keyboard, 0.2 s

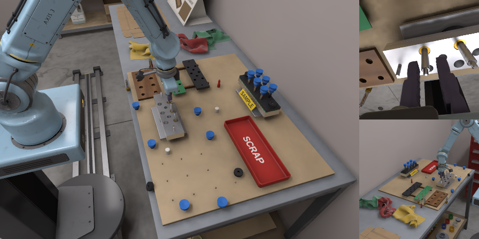R -54 577 681, 0 100 1, 28 1 -96, 20. Base. Camera 683, -1 73 69, 100 2 0

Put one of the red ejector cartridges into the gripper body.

> d15 r7 w11
